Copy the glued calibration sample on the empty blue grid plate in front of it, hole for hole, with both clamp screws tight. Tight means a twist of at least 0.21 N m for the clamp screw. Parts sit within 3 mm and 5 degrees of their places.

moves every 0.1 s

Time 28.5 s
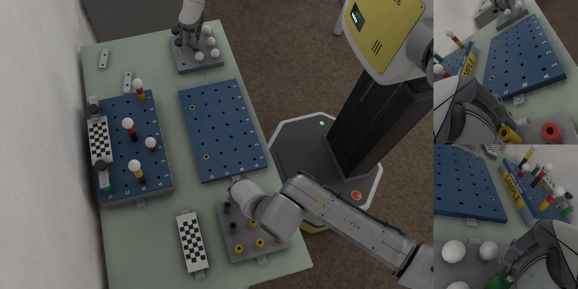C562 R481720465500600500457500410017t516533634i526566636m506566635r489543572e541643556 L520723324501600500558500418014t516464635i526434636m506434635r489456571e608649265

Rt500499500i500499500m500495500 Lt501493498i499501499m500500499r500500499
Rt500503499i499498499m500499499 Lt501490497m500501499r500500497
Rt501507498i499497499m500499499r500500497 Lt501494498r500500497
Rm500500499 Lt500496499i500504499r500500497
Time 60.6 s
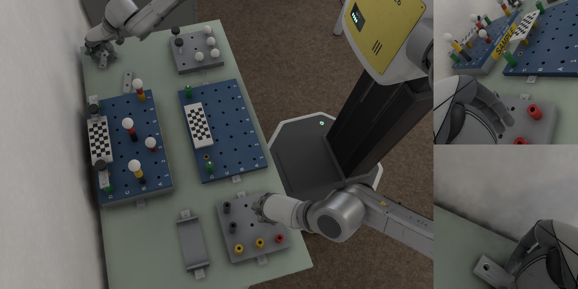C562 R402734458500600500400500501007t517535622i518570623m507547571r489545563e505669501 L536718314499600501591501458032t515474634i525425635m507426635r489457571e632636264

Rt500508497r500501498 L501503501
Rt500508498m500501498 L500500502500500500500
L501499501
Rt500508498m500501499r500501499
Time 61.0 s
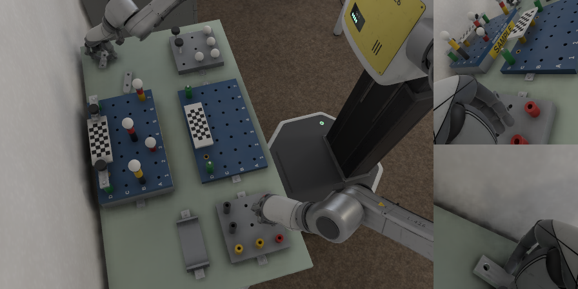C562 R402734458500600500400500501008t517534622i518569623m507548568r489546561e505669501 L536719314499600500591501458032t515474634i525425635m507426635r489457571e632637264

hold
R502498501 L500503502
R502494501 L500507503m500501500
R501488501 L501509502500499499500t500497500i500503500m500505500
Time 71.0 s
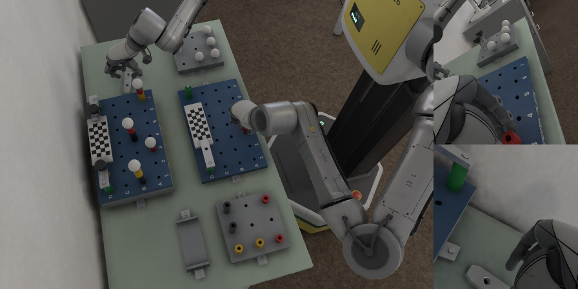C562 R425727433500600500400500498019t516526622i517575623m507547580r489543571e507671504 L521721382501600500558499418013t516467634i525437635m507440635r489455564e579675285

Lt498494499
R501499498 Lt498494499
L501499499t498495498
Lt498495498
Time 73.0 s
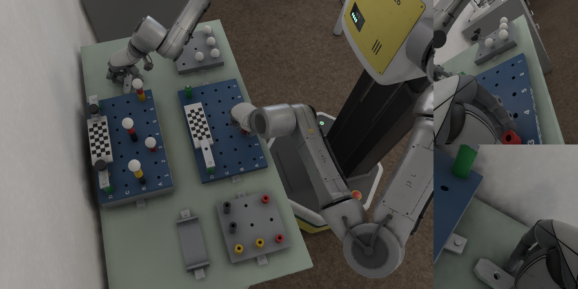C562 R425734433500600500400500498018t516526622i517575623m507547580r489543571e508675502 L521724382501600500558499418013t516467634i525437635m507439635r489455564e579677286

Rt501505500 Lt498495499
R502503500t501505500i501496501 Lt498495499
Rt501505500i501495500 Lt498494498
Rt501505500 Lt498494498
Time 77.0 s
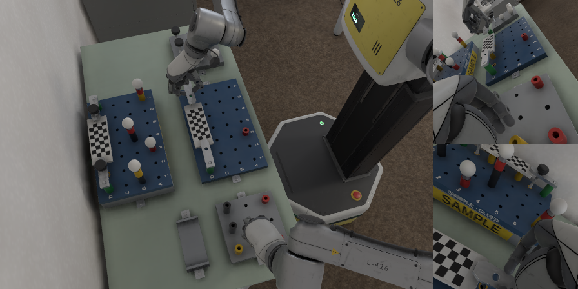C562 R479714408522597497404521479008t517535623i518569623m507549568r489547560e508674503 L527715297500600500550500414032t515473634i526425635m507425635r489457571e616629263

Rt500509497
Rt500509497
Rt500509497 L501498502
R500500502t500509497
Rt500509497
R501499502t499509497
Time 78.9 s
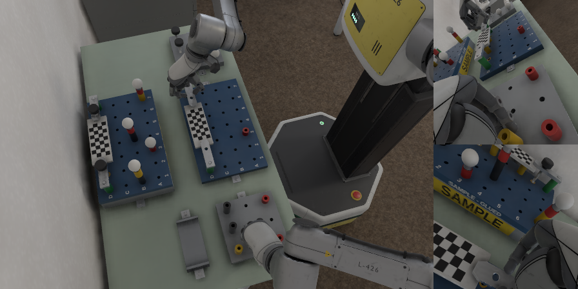C562 R480718409522597501405522480007t517535623i518569623m507549568r489547560e508675501 L526723298500600500550500414014t516467635i526437636m507437636r489457571e614634263

Rt499509496 Lt501493498i499502499m500501499r500500498
Rt499509497 Lt501492498r500500497
R501499501t499508497 Lt501492498i499504499m499503499r500500497
Rt499508496 Lt501494499m499504499r500500497
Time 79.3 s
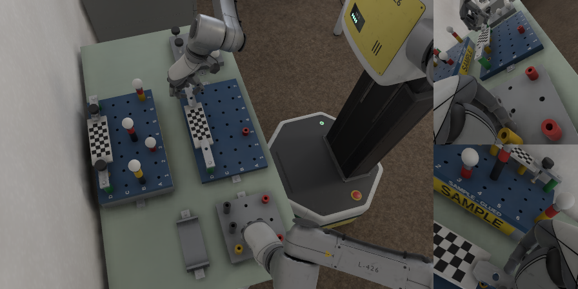C562 R479718409522597501404522480007t517535622i518569623m507549568r489547560e508675501 L527723298500600500550500414013t516465634i526436636m507436636r489456568e614634263

Rt500505498i501496498 L501496502r500500497
Rt500501500i500499500 L501490502r500499497
Rt500499500i500501500 L500484503
Rt500499500 L500479507
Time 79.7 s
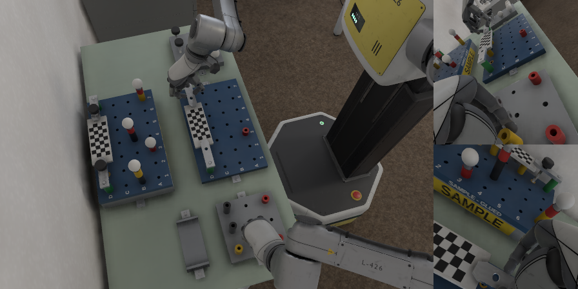C562 R479718409522597501405522480009t517534622i518570623m507549568r489547560e508675501 L526718298500600500550500414013t516465635i525436636m506437636r489456564e615632263

R501496502t500499500i500502500 L499478518
R501489502t500498500e496493500 L496482534
R501484502500498501500t499495500i499505500m500499502r500499502e494489501 L494489547
R501481502500492501500t499493500i499505500m500499506r500498505 L494494553
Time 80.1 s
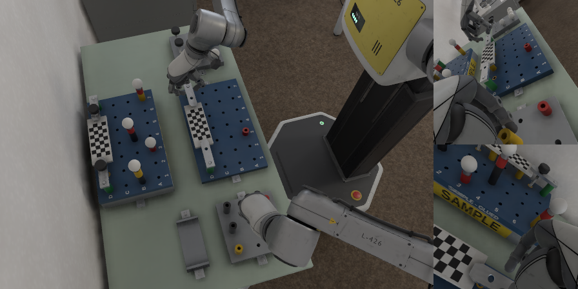C562 R480713409521598502405521477014t516530622i518573623m507548569r489546562e507673502 L524712314500600500550500414013t516465635i525436636m506437636r489456564e612630263

R501479504499487502500m500499506r500499506 L494496555
R501477508499484502500i500501500m500500507r500499506 L494497556e474518504
R501477512499483503500m500500506r500499505 L494498557t500493498r500499499
R500479516499482502500m500500505r500499504 L494499556t500493498
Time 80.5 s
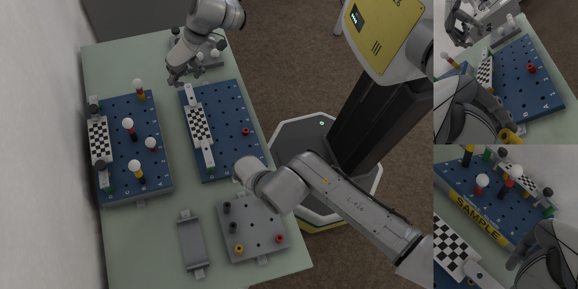C562 R480704413516598506412517455019t516526622i517576623m507547578r489544569e506666508 L521711337500600500550499414013t516465634i525436636m506437636r489455564e602638265

R500481519499482502500 L494499556t500493498
R501484521498482502500 L494499555t500493498
R501486523498482502500 L494499556t500494498
R500488525498482502500m500500501 L494499556t500494498
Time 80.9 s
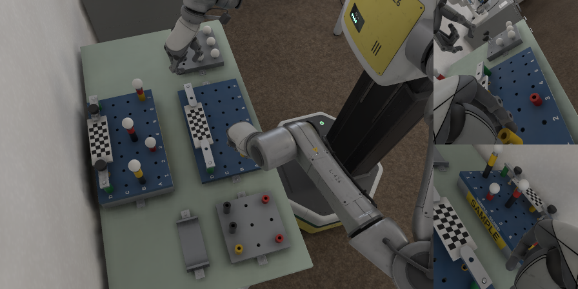C562 R479698422511599508427513433019t516526622i517576623m507547580r489544571e509658521 L518711361500600500550500414013t516465634i525436636m506437636r489455563e587652271

R500490526498482502500 L494499556t499494499
R500492526498482502500 L494499555t499493499
R501493526498482501500 L494498555t499493499
R501494527498482501500 L495499555t499493498
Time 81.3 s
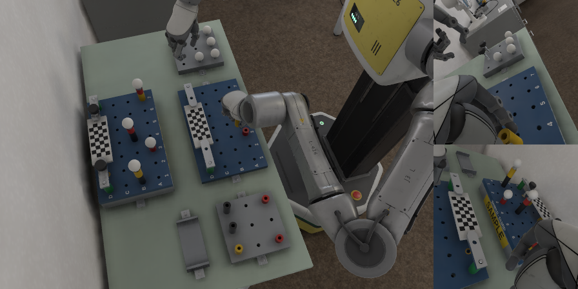C562 R479695433506600507448509415019t516526622i517576623m507547580r489544571e515650534 L515711385501600500550499414013t516465635i525436636m506437636r489455563e570665284

R500495527498482501500 L495499555t499493498
R500496527498482501500 L494499554t499493498
R500496526497482501500e515477519 L494500554t499493498
R500497526497482501500 L494502553t499493498
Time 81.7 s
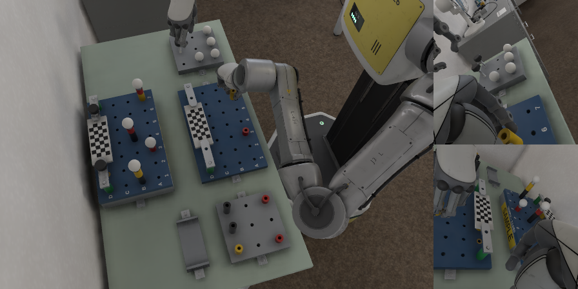C562 R478693445502600505473505404019t516526622i517576623m507547580r489544571e523640544 L512712409501600500550499414013t516465635i525436636m506437636r489455563e554673303

R501497526498483500500 L496505549t499494498
R501498525498483500500 L496508541t499494498
R500498522498484500500 L497512529t499493498
R500498518498487500500 L499515514t499493499
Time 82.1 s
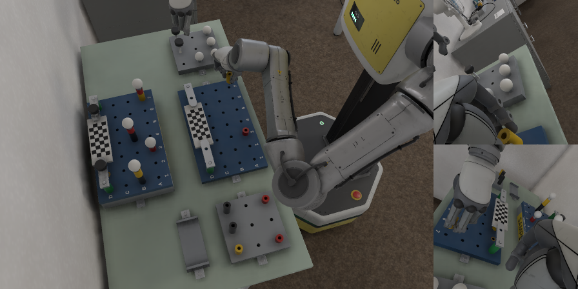C562 R478693455500600501497501400019t516526622i517576623m507547580r489544571e528634549 L510716425501600499550499414013t516465634i525436636m506437636r489455563e547679319

R501498514499490500500 L501513504t499494499
R501499512499491500500 Lt499493498
R501499509500493499500 L501501499t499493498
R501499505500497499500 Lt498493498
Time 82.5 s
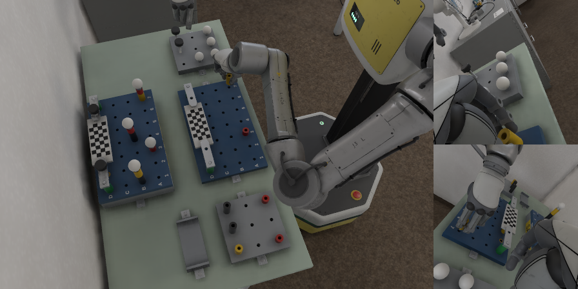C562 R478692460500600500509500400019t516526622i517576623m507547580r489544571e530633550 L510719426500600500550500414013t516465635i525436636m506437636r489455563e548681320

Lt498494498
R501499499 Lt498494498
Lt498494498
Lt498493499
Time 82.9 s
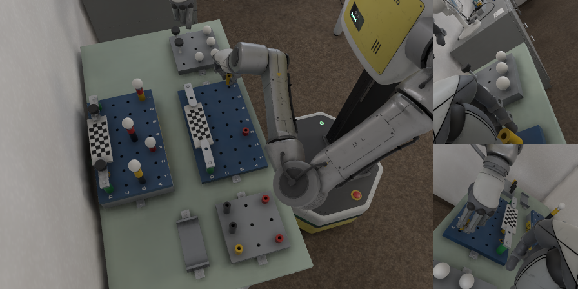C562 R478692460500600499509499400019t516526622i517576623m507547580r489544571e530633550 L510719426500600500550500414013t516465634i525437636m506437636r489455563e548681320

L502499499t498493499
R502499498 L502499498t498493498
Lt498493498
L501499498t498494498
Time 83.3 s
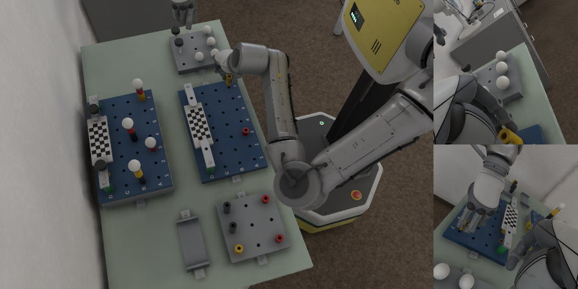C562 R478693460500600499509499400019t516526622i517576623m507547580r489544571e530633550 L510719425500600500550500414013t516465635i525436636m506437636r489455563e548681320

Lt498494498
Lt498494498
Lt498493498
Rt500498502i500503503m500500502 Lt498493498
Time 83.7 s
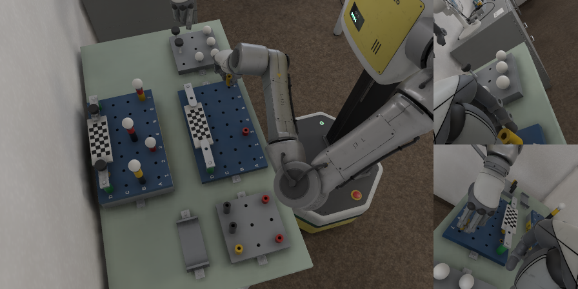C562 R478693460500600499509499400019t516526623i517576624m507547581r489544571e530633550 L510719425500600500550500414013t516465634i525437636m506437636r489455563e548681320

Rt498491508i501513510m499502518 Lt498493499
Rt495477512i503526512m498520541 Lt498494499
Rt494470508i506528507m499546548 Lt498493498
Rt496475501i506519500m501555532 Lt498493498
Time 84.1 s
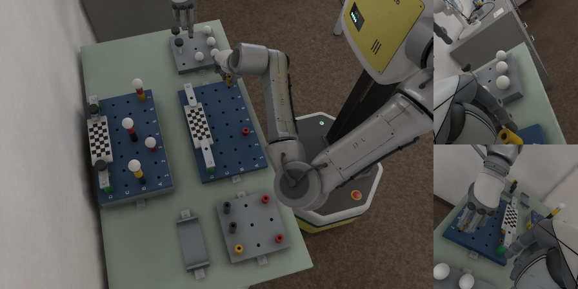C562 R478693460500600499509499400066t511503635i520604636m505569625r489544571e530633550 L510719425500600500550500414013t516465635i525436636m506437636r489455563e548681320

Rt498487498i505509499m502538512 Lt498493498
Rm501522501 Lt498494498
Lt498494498
Rt500503501i501498501m500501499 Lt498493498
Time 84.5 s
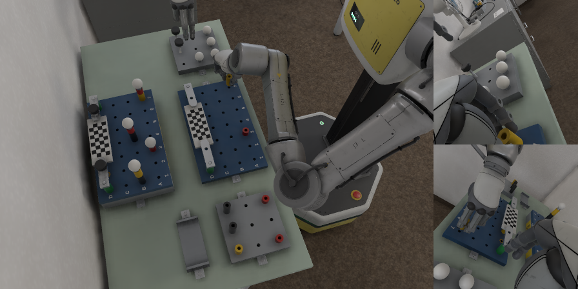C562 R478693460500600499509499400103t509490633i525612635m507612636r489544571e530633550 L510719425500600500550500414013t516465634i525437636m506437636r489455563e548681320

R500499499500502500500t501506501i500494501m500494500 L501501500t498493498
R498499500500505500500t501509501i500491501m500490500 L501503500t498493498
R496499501500509500500t502510500i500490500m500490500 L501503500t498494499
R494500501500512500500t501509499i500491499m500490499 L501503500t498494499
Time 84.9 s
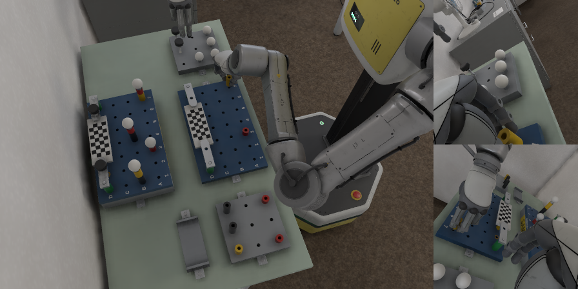C562 R476693460501600499499499400081t511502634i525600636m507600636r489544571e530633550 L510720426500600500550500414013t516466635i525437636m506437636r489455563e548682320

R493502501500515501500t501508499i500491499m500490499 L501504499t498493498
R492504502500518501500t501508500i500491500m500489500 L501505499t498493498
R492505502500519500500t501509500i500490500m500489500 L501506499t498493498
R493506501500519500500t502510500i500490500m500489500 L502507499t498494498
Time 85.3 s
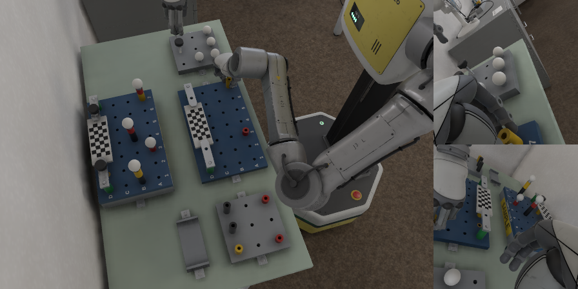C562 R472695461501600499473500404057t512513634i525587635m507585635r489544571e532632552 L510723425500600500550500414013t516465635i525437636m506437636r489455563e549683320

R494508501500519501500t502511500i500490500m500495500 L502505499t498494498
R496509501500519501500t501503500i500495500m500496500 Lt498493498
R497510501500519501500t500502500i500497500 Lt498493499
R498511500500519501500t500499500m501500500 Lt498493499
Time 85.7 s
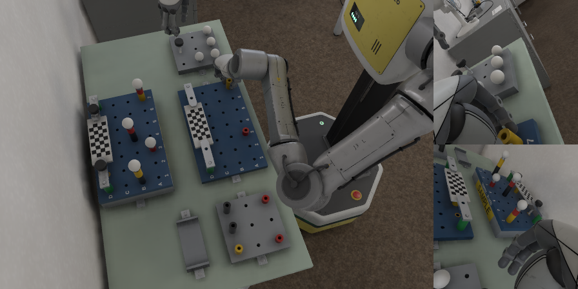C562 R469699462500600499447500415044t513519634i525580635m507580635r489544571e534635553 L510724425500600500550500414013t516466635i525437636m506437636r489455563e550684320

R498511499500519501500t500504500i500497500m500499500 Lt498493498
R499511500501520500500t500501500i500499500 Lt498493498
R500512500501519500500t500501500i500499500 Lt498493498
R500511499500518501500t500501500i500501500 Lt498493498
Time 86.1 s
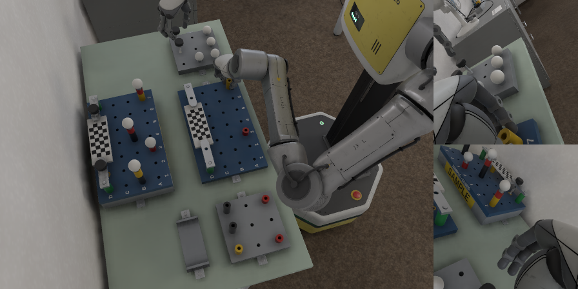C562 R469704462501600500425500434041t514521634i525578635m507579635r489544571e535643553 L510724425500600500550500414013t516465635i525437636m506437636r489455563e550684320

R500509499500517501500 Lt498493498
R501508500500514501500 Lt498493498
R502509499501509500500 Lt498493498
R502510499501506500500 Lt498493498
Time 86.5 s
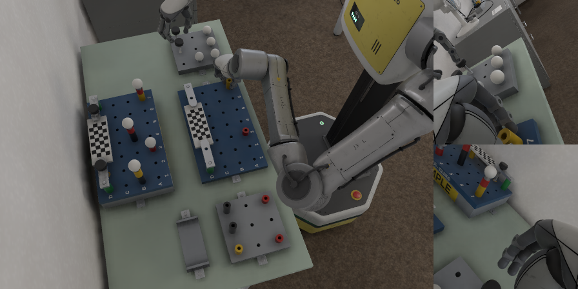C562 R468708462500600499414500448041t514522634i525579635m507579635r489544571e536651551 L510724425500600500550500414013t516465635i525437636m506437636r489455563e550684320

R501507499 Lt498493498
R501502500 Lt498493498
Lt498493498
Lt498493498
R501499499 Lt498494499m500502499
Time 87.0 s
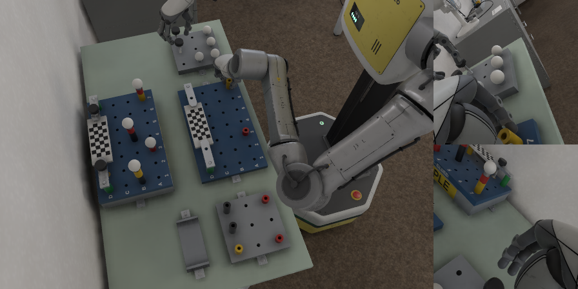C562 R468710462500600500413500450041t514522634i525579635m507579635r489544571e536654551 L510724425500600500550500414013t516465635i525437636m506437636r489455563e550684320

R501502499 L501500499500499500500t499498500i500501500m500501500
R501506499i500499500 L501500499500497500500t500500499i500499500m500499500
R501508499t501504500i500495500m500496500 Lt500500499
R501509499 L501499500500500501500t500501500i500499500m500499500
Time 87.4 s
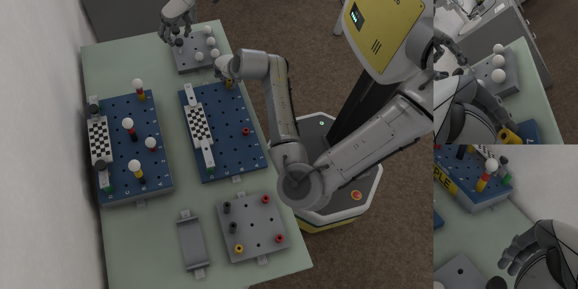C562 R468712462500600500414500450038t514523634i525577635m507578635r489544571e536655550 L510724425500600500553500415015t516467634i526435636m506436636r489455563e550685321

R501509499t501504500i500495500m500496500 L501493500500502501500t500501500i500499500m500499500
R501507499t501503500i500495500m500496500 L501485499500503500500t500502500i500498500m500498500
R501504500t501503500i500495500m500496500 L501475494t499505500i500493500m500494500r500501502
Rt501503500i500495500m500496500 L500469487500499500500t499507500i500491500m500491500r500501504
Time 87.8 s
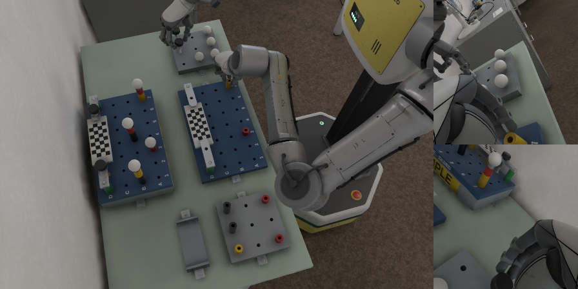C562 R468716462500600500414500450029t515527634i525571635m507573635r489544571e537658550 L510720425500600500550500413019t515468634i526434636m506434636r489455563e548681319

Rt501503500i500495500m500496500 L500470473t499505500r500501505
Rt500499500i500499500m500496500 L499475458500498500500t500502500r500501505
Rm500495500 L499481449500497499500e516477456
Rt500503500i500497500m500500499 L499487446500497499500e521477455
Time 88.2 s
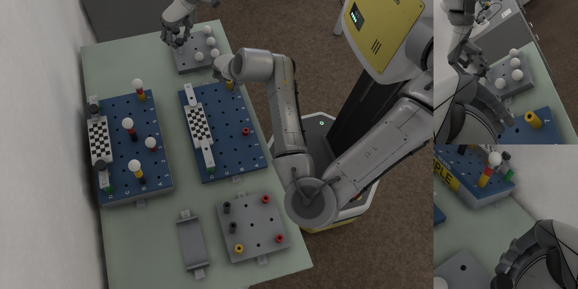C562 R468716462500600500414500450025t515527634i526568636m507568635r489544571e537658550 L509708409500600500553500415032t514474634i526425636m506426636r489456570e552672305

Rt501508499i500496499m500500499r500500498e497497499 L499491446500498500500t500499500r500500501
Rt501507499m500501500r500500497 L499493445500498500500
Ri499496499m500498500r500500497 L499494445500498499500
Rr500500497 L499496445500497499500
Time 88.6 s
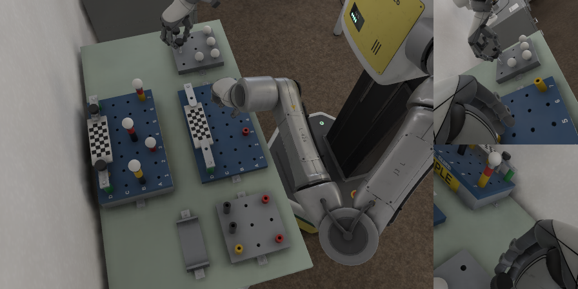C562 R468716462500600500414500450023t515529634i526568636m507569635r489544568e537657550 L508704385500600501556501417032t515473634i526425636m506426636r489456571e565663287

L499498445
L499498445500498500500
L499498444499497500500
L499499445499497500500
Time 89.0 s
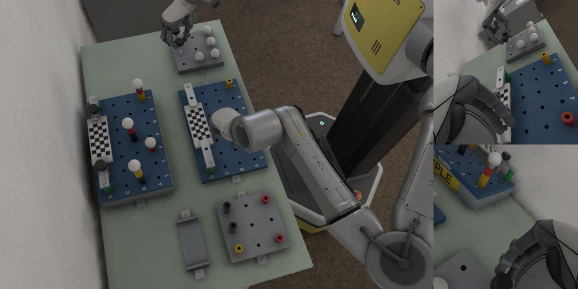C562 R468716462500600500414500450023t515529634i526567636m507569635r489544566e537657550 L508704361500600500559501419032t515473634i526425636m506426636r489456571e580653274

L498499445500497500500
L499500446
L499502446500498499500
L498503447499497500500
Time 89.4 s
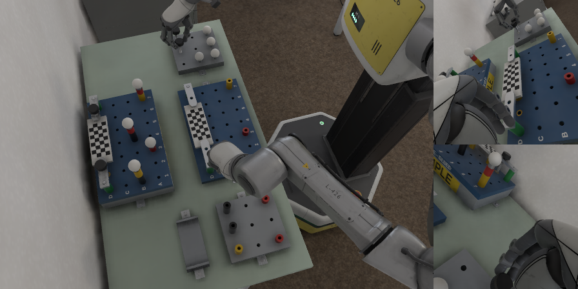C562 R468716462500600500414500450023t515529634i526567636m507569635r489544566e537657550 L507704341500600501561501421032t515473634i526425636m506425636r489456571e593643267

L499507454499497500500
L500510462
L500513476500499500500
R501499500 L500514489
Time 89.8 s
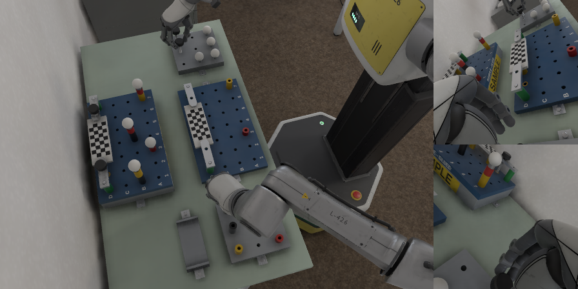C562 R468716461500600500414500450023t515529634i526567636m507569635r489544566e537657550 L506709321500600501564501423032t515473634i526425636m506426636r489456571e599641265

L501511497
hold
hold
hold
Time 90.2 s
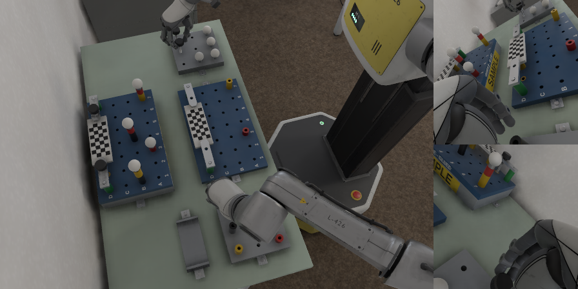C562 R468716461500600500414500450023t515529634i526567636m507569635r489544566e537657550 L506712320500600501564501423032t515473634i526425636m506426636r489456571e599642266

hold
hold
L501499501
R500499501 L501499502
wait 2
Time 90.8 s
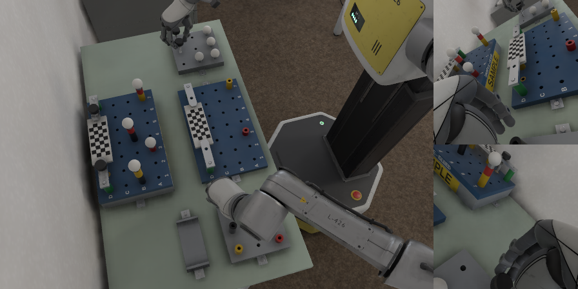C562 R468716462500600500414500450023t515529634i526567636m507569635r489544566e537657550 L506711321500600501564501423032t515473634i526425636m506426636r489456571e599642266

hold
R501492500 L501503500499499500500
R502485500 L501507499t500497500i500504500m500503500
R502479500 L501512499t501494500i500507500m500506500
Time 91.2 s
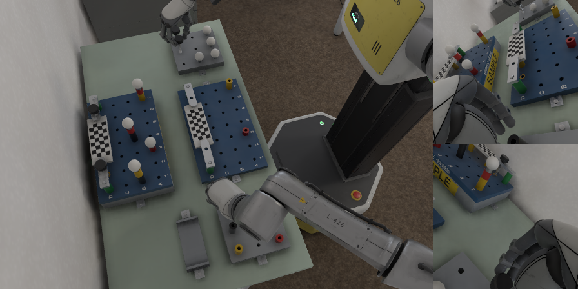C562 R468712462500600500413500450023t515529634i526567636m507569635r489544566e536655551 L506714320500600500565500424028t515471634i526428636m506427636r489456571e599643266

R501475498 L501516500i500508500
R503470490500498500500 L501514500t501495500i500508500m500506500
R506468480500496500500 L501509500500500500500t501495500i500508499m500506499
R509471467500495500500 L501504500t501495500i500508499m500506499
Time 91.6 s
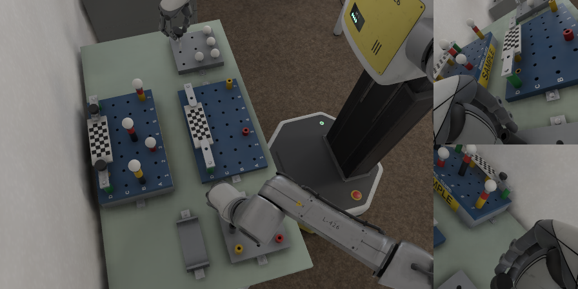C562 R470700455500600500415500447023t515529634i526567636m507569635r489544566e533649550 L506719321500600500565500424014t516466635i526437636m506435635r489456571e599647267

R511476457500495500500 Lt500500499i500502499m500505500
R512482452500495500500 Lt501495499i499503499m500501500
R512486450500495500500t501506499i499495499r500501499 Lt501491498i499504499m500501499r500500497
R513490449500495500500 Lt501493499i499503499m500500499
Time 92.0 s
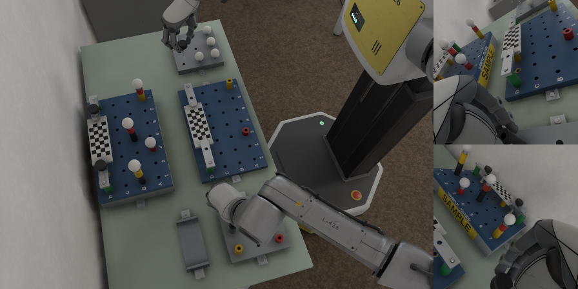C562 R474693435500600500420500441023t515529634i526567636m507569635r489545565e520654537 L506719320500600500565500424013t516465635i526437636m506436636r489456569e599647267

R513492449500495500500r500501498 Lm500501499r500500497
R513493450500496500500e471509456 Lr500499497
R513494449500495500500 Li499504499
R513495449499495500500
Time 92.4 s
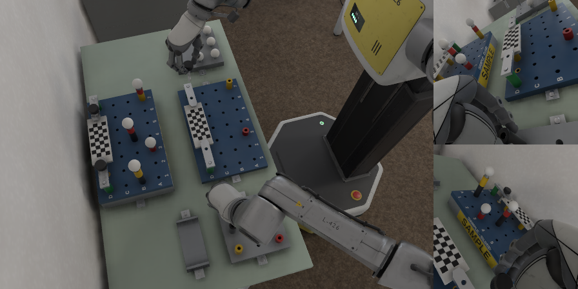C562 R480690412500600500424500435023t515528634i526567636m507569635r489545564e508659518 L506719320500600500565500424013t516465635i526437636m506435635r489455566e599647267

R513497449499495500500
R513497450499495500500t501505499i500496498
R513498450500495500500r500500501 Li499505498m500502499r500500499
R513498449500495501500t501506499
